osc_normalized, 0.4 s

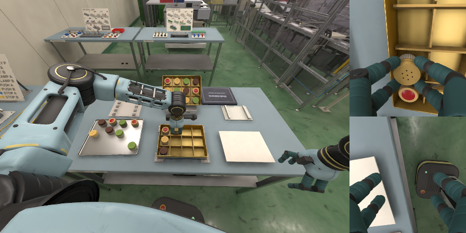R 347 -363 973, 0 0 -100, -100 -8 0, 70, tips 19 -43 131, 19 43 131, -19 43 131, -19 -43 131. L 472 101 910, 16 5 -99, -96 -23 -17, 17, tips 19 16 131, 19 -17 130, -19 -18 131, -19 17 130. Base. Head 15 50. Camera 128 18 1428, 62 17 -77, 26 -97 0

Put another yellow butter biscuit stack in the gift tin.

[-0.001, 0.002, 0.001, 0.000, 0.000, 0.000, -0.24, 0.000, 0.000, 0.000, 0.000, 0.000, 0.000, 0.000, 0.000, 0.000, 0.000, 0.000, 0.000, -0.001, 0.000, -0.057, 0.000, 0.000, 0.000, 0.96, 0.000, 0.000, 0.000, 0.000, 0.000, 0.000, 0.000, 0.000, 0.000, 0.000, 0.000, 0.000, 0.000, 0.000, 0.000, 0.000, 0.000]
